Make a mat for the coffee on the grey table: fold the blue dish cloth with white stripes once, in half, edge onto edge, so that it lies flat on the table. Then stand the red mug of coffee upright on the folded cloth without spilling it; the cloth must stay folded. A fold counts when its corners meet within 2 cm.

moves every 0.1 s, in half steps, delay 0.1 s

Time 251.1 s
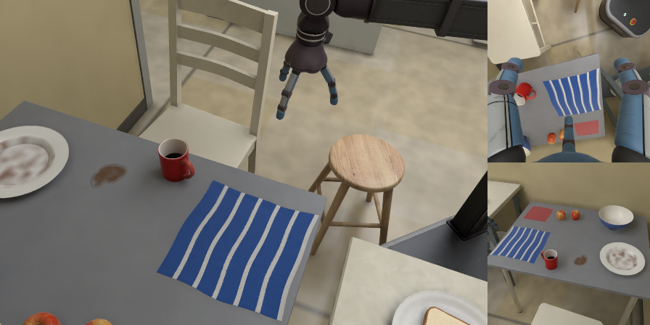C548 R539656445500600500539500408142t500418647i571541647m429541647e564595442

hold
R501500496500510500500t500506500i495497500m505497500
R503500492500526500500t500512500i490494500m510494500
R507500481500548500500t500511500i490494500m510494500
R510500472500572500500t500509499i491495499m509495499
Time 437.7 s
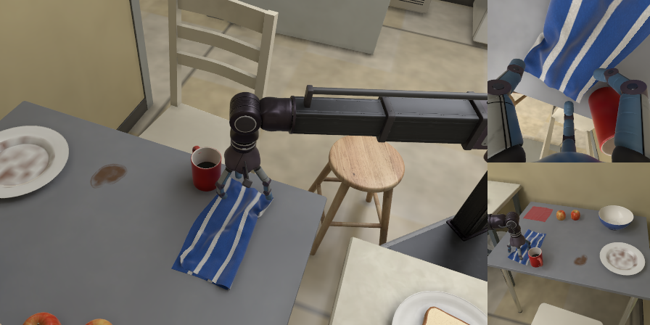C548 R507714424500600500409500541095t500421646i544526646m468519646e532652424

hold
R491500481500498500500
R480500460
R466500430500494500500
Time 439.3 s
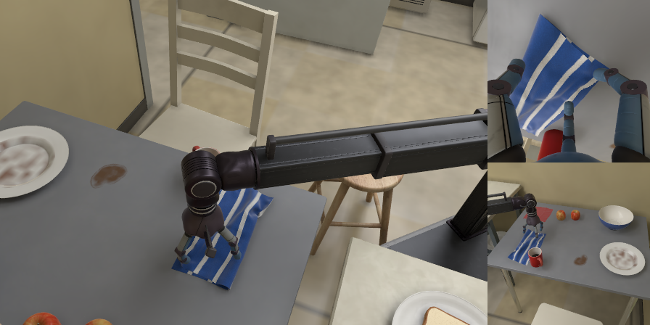C548 R485714378500600500404500530095t500421646i544526646m468519646e509652384

hold
hold
Rt500502502i492495500m491505500
Ri493496501m489506501
Rt500500501i493496501m489506501
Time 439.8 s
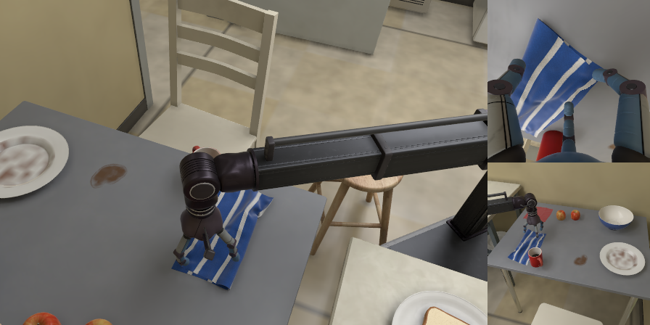C548 R484714378500600500404500530095t500422647i541524646m464521647e509652383

Rt500497499i494496501m489506500
Rt500495499i493496501m489506500
Ri493496500m491505500
Rt500496499i492496500m493504500
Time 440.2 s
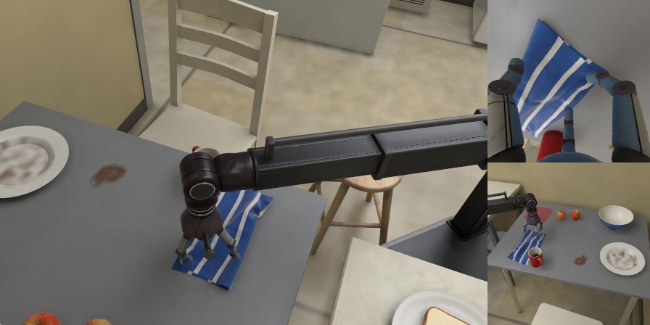C548 R484714378500600500404500530102t500418647i532518648m449529647e509652383

Rt500495498i492495499m495503500
Ri492496499m495503500
Rt500498499i494496499
Rm496502500
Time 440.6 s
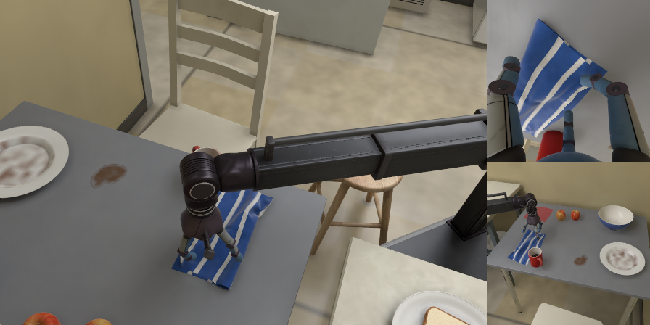C548 R484714378500600500404500530103t500413645i523513647m443533648e509652383

Rm497502500
Ri499500500m497502500
Rm497502500
Rm497502500
R496500503498508502500m497502500
R493500507497514505500m497502500
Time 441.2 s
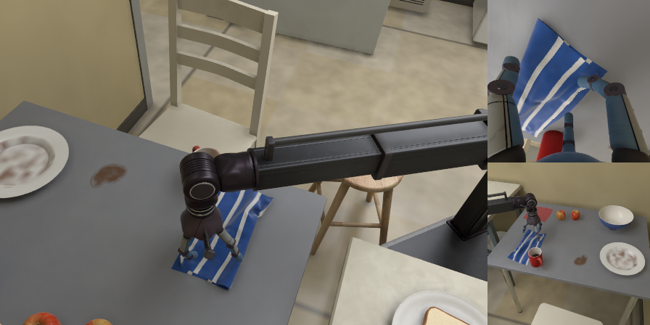C548 R484714378500600500404500530106t500413645i521513647m438536648e509652383

R489500512495522507500m497502500
R488498512495522507500m497502500
R491498509495518505500t500501500m496502499
Rm496502499
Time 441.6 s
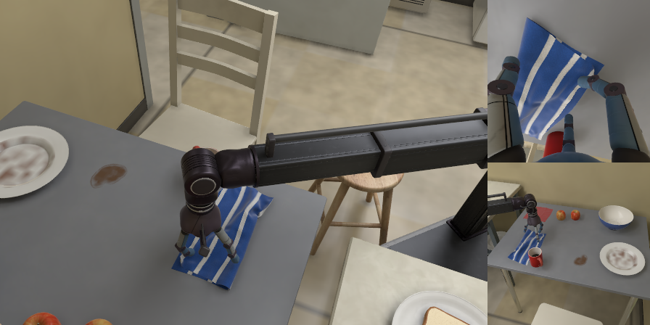C548 R482714379497600497409498541109t500414645i521513647m433539647e509652386

R498500502
hold
hold
R500502498
R500512498t500500501e500512498
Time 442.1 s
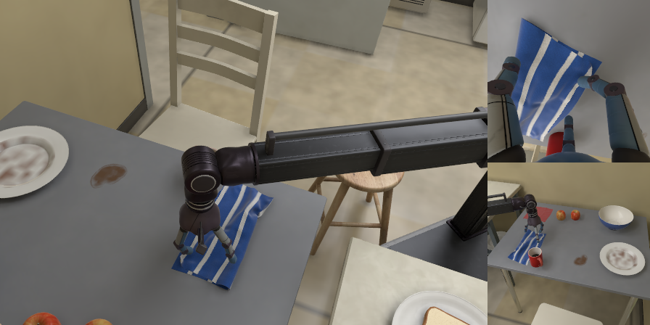C548 R482714380496600496409498542111t500415645i521513647m431540647e509652386

R500526500e500526498
R500542500e500542498
R500548500e500548498
R500542500e500544498
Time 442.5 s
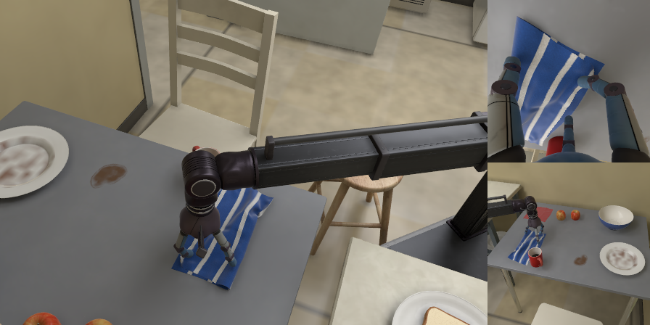C548 R482718379496600496409498542111t500414646i521513647m431540647e509655386

R500526500
R500512500
hold
hold
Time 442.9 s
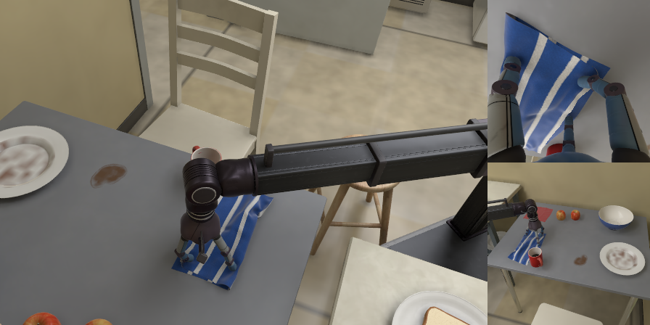C548 R482722379496600496409498542111t500414646i521513647m430541646e509660386

R500502500500500500500
Ri503501500
Ri507504501
Ri508504501
Ri508504501
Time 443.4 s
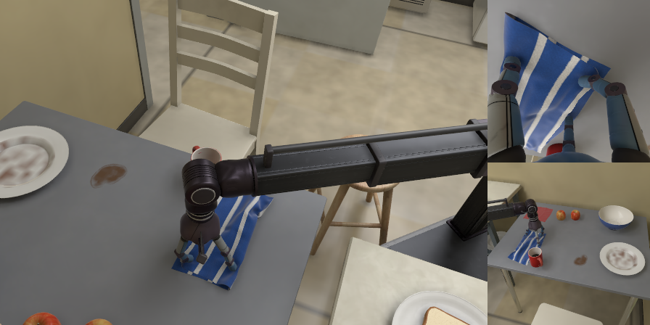C548 R482722379497600497409498542114t500414646i525514647m430541646e509660386

Ri508504501
Rt500501500i508504500
Ri507505500
R498502500i507505500
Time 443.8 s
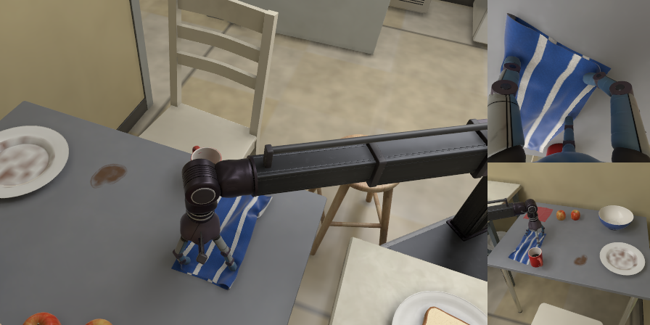C548 R482722379497600497409498542119t500414646i531518647m430541646e509660386

Ri508505500
Ri508504499
Ri507504499
Rt500502501
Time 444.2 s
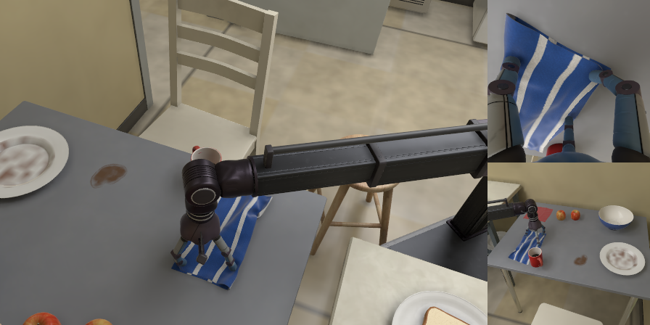C548 R482722379496600497409498542125t500414646i539523647m430541646e509661386

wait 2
Rt500503501
Ri509505500
hold
Ri508505500
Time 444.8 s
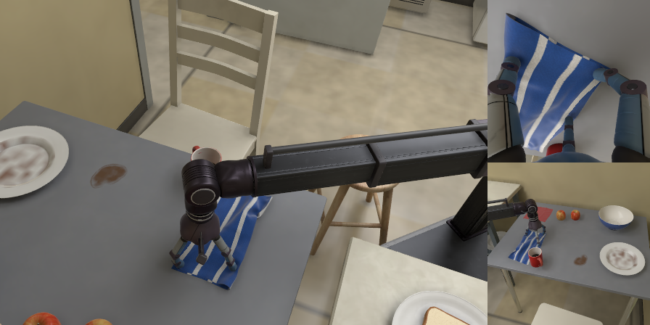C548 R482722379497600497409498542131t500414646i547527647m430541646e509661386

Ri506503500
hold
hold
Rt500503501
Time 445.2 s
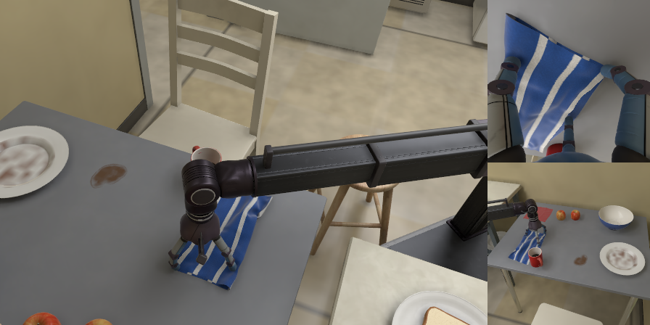C548 R482722379497600497409498542136t500416646i555531647m430541646e509661386

hold
hold
Rt500503501
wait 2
R498496502
R498482502e503482506
R498464502e503464506
R500448502e503450504
R502444500e502446502
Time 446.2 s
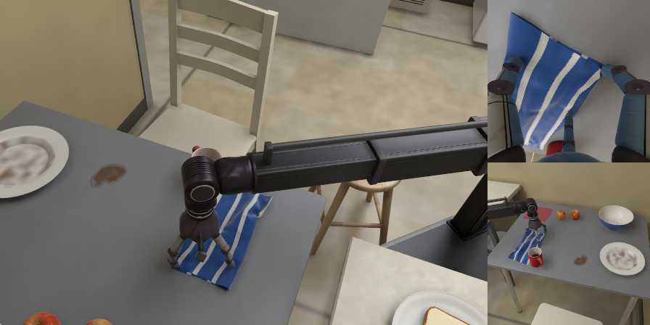C548 R482719380496600497409498542134t500418646i555531647m430540646e509658386

R500454500e502454500
R500510500e498490498
Re498526500
hold
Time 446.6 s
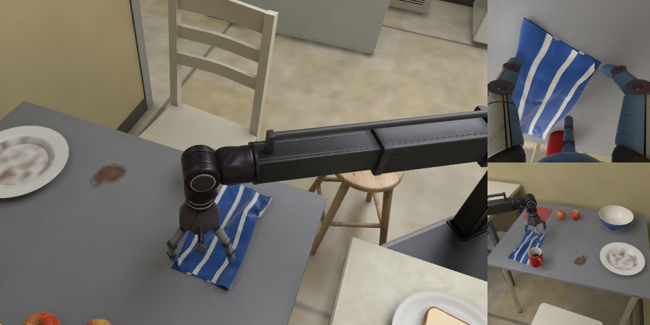C548 R482714380496600497409498542134t500418647i555531647m430540646e509653386

hold
R500506500
R500500500
R500490500e500490500
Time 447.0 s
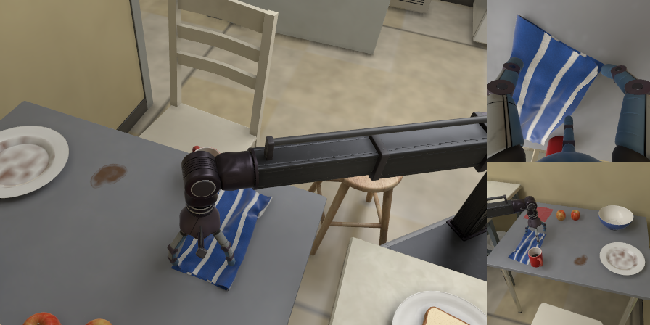C548 R482717380496600496409498542134t500418647i555531647m430540646e509655386

R500480500e500480500
R500476500e500476500
R500482500e500482500
R500490500
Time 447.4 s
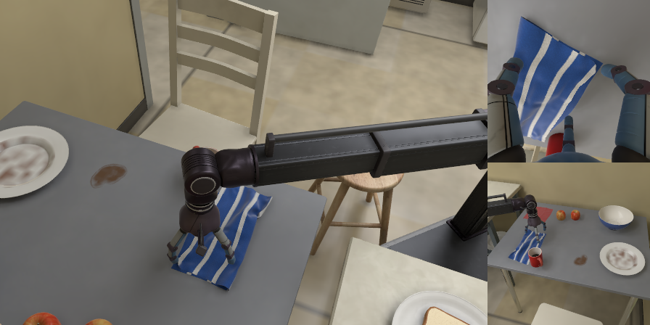C548 R482714380496600496409498542134t500418647i555531647m430540646e509653386

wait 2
Rt500501499m501499500
Rt500503501m503499500
Rt500504501m503499500
Rt500506501m503498500
Rt500504501m503498501
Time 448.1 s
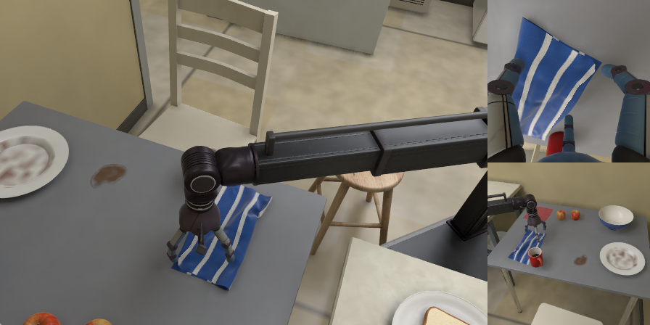C548 R482713380496600496409498542130t500421647i555531647m433539647e509652386

Rt500504501m504497501
Rt500504501m504498500
hold
Rt500503500m503498500
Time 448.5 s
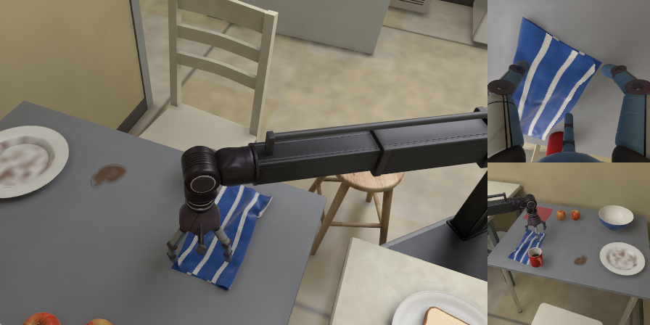C548 R482713380496600497409498542122t500427648i555531647m438536647e509652386

Rt500503500m503498500
Rt500503500m504498500
Rt500504500m503498500
Rt500504500m503498500
Rt500504500m503498500
R500498502t500504500
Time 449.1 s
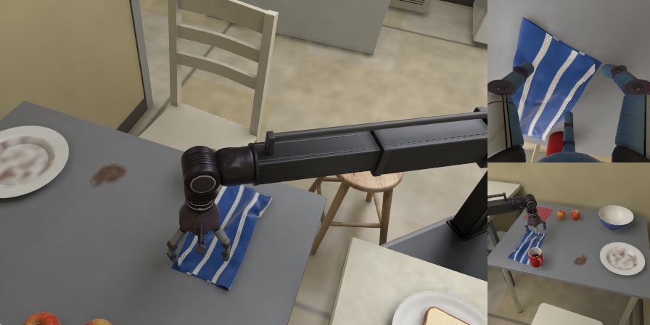C548 R482713380496600497409498542114t500433649i555531647m443533647e509652386

R510500513t500504500
R520500529502498498500t500504500
R537500551502496498500t500503499
R548500568503494495500t500503499
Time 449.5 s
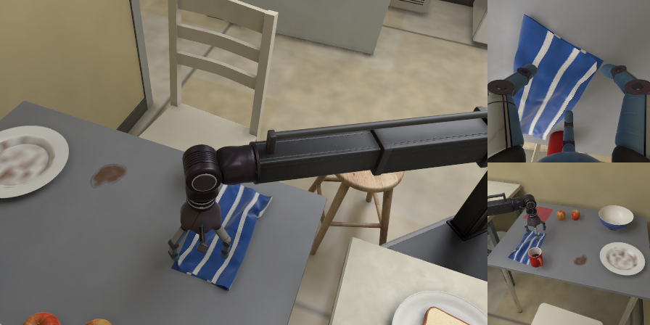C548 R483713381496600497409498542110t500438648i555531647m445532647e510652388

R558500581503494495500t500503499
R560500587503494494500t500504499
R563500588501494494500t500505499
R562500586501494494500
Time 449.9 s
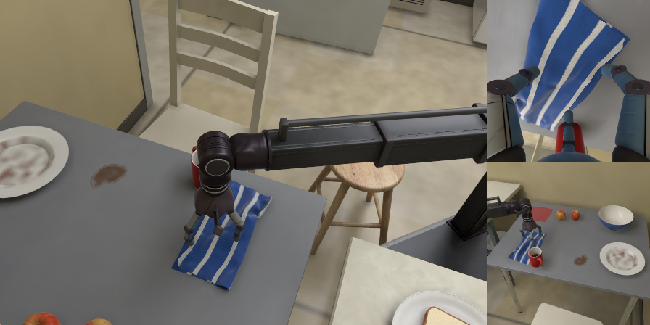C548 R493713394499600498408500539106t500443647i555531647m445532647e519652400

R555500575
R542500559501496496500
R527500537
R513500518
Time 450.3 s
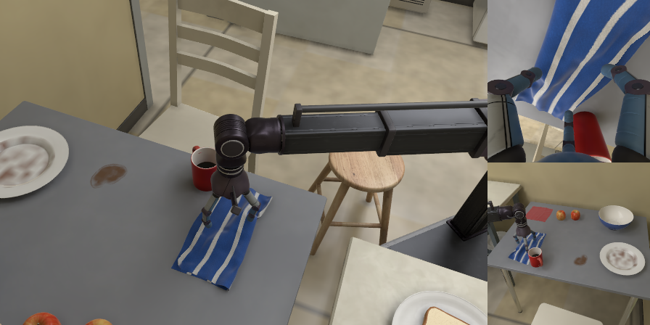C548 R501713406502600498407502537104t500446647i555531647m445532647e525652409

hold
hold
R500500502
hold
hold
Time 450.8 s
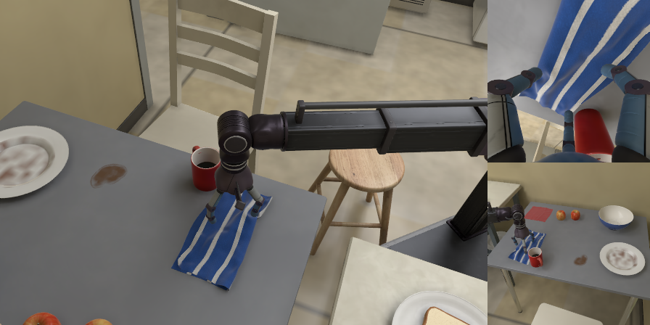C548 R502713407502600499407503536104t500446647i555531647m445532647e526652410

R496500503
R495500505
R493500505
hold
R498500500
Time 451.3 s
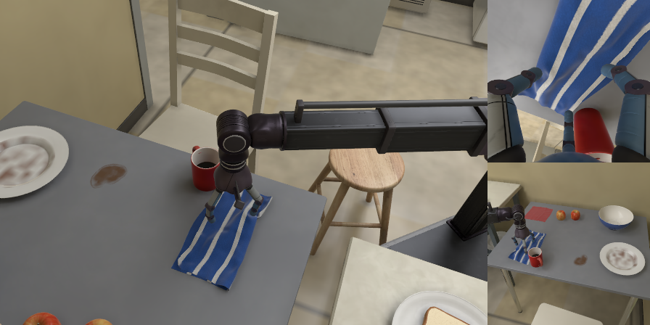C548 R501713408502600499407503536104t500446647i555531647m445532647e525652410

hold
hold
R500504500
R500518500e502518498
R500534500e502534498
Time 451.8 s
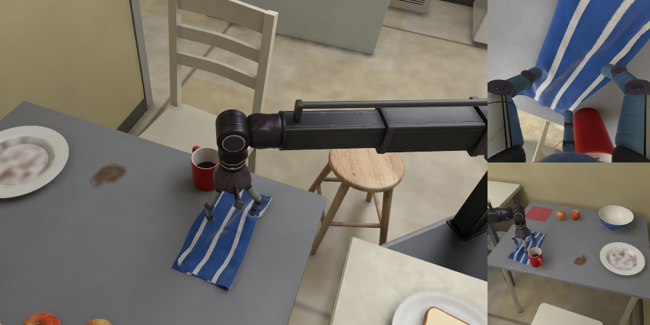C548 R501714408502600499407503536104t500446647i555531647m445532647e525652410

R500548500e502548498
R500548500e502548498
R500534500e500534500
R500518500
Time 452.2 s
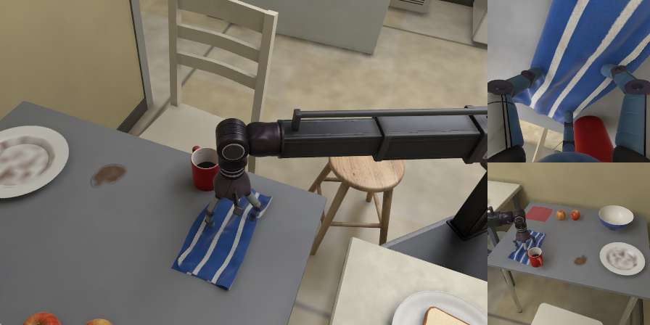C548 R501721408502600499407503536104t500446647i555531647m445532647e525659410

hold
hold
R500502500500500500500
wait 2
R500504500
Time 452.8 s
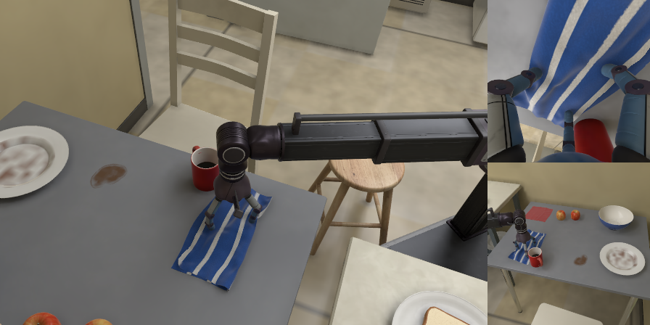C548 R501722408502600499407502536105t500446647i555532646m445532647e525660410

hold
hold
R498502500
hold
hold
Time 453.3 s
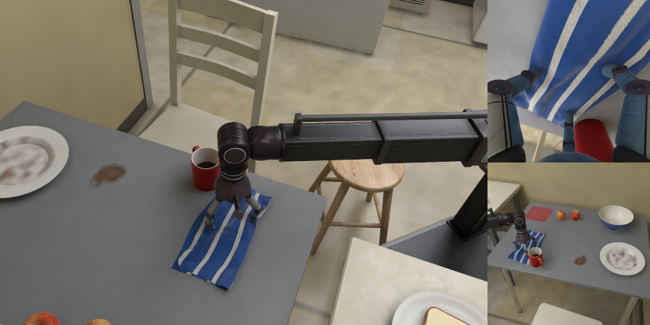C548 R501722408501600500407501536105t500446647i555532646m445532647e525660410

Rt500492500
hold
Rt500492500
Rt500494500
Rt500495500
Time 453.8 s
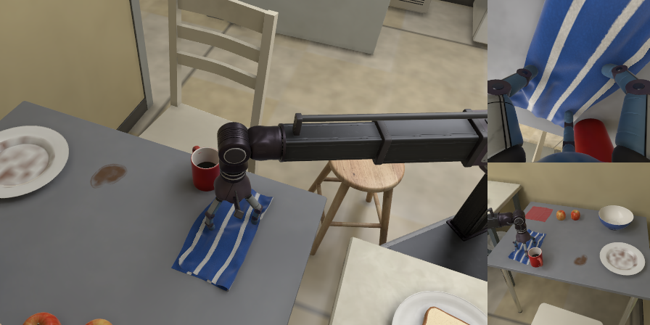C548 R501722408501600500407501536110t500438647i556531646m445532646e525661410

Rt500495500
Rt500496500
Rt500496500
Rt500496500
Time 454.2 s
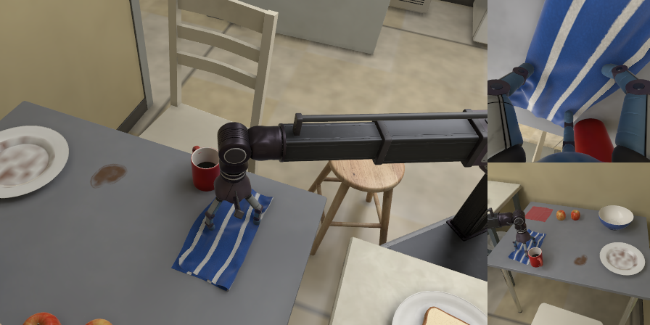C548 R501722408501600500407501536114t500432647i556532646m445532646e525661410

Rt500496500
Rt500496500
Rt500497500
Rt500498500
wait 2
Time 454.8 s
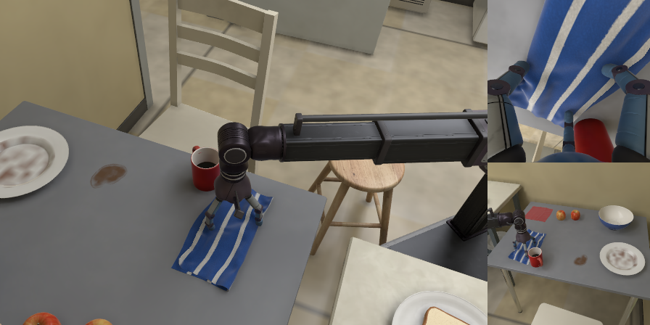C548 R501722408501600500407501536118t500426647i556532646m445532646e525661410

R498494500e494492503
R498478500e494476503
R498460500e494460503
R500440500e496446503
R500426500e498440500
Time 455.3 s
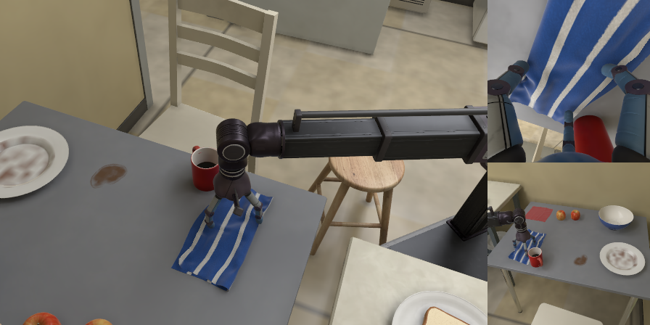C548 R501718408502600499407502536118t500426647i555531646m445532647e525658410

R500502500e502474500
Re502514500
hold
hold
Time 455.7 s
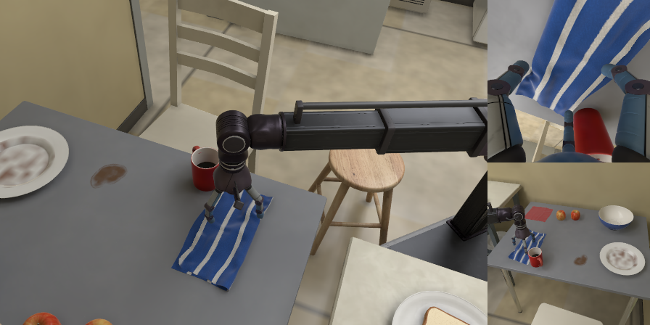C548 R501715408502600499407502536118t500426647i555531646m445532647e525652410

hold
hold
R500494500
R500482500e502482500
